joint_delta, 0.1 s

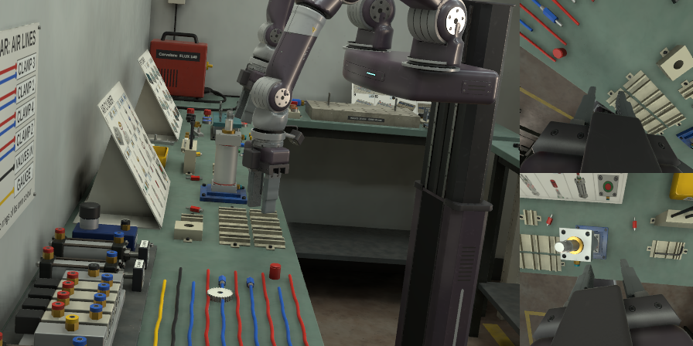R joints -3 8 63 97 1 -4 -1, 388 -174 204, 26 1 -96, 5 -100 0, 50. L joints 20 56 31 68 1 25 -1, 472 339 111, 0 0 -100, 34 -94 0, 39. Torso joints 931. Base. Camera 931 1868 543, -27 -93 -22, -96 26 9

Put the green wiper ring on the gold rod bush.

R593511518500507475489500 L500500500500499500501500 B500500500
